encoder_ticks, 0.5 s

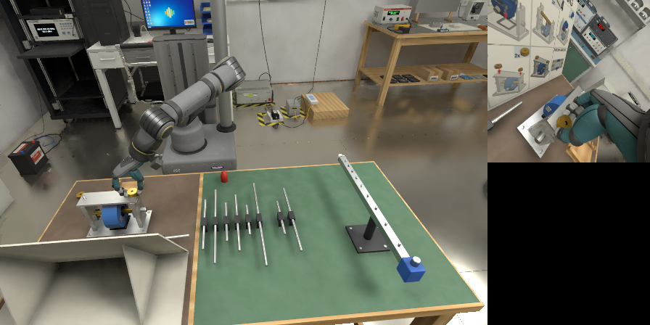R joints 113 -53 85 110 25 56 53, 446 -109 135, 0 1 -100, 11 -99 -1, 21, tips 13 23 104, 18 56 105, 4 57 106. Torso joints 487. Base. Camera 1022 160 637, -80 5 -60, 9 100 -2
3329,1448,3020,3299,2328,2690,2656,21,13,23,104,18,56,105,4,57,106,487,0,0,2048

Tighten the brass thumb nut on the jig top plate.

3518,1313,3058,3072,2363,3039,3010,24,13,22,104,18,58,105,3,59,106,487,0,0,2048
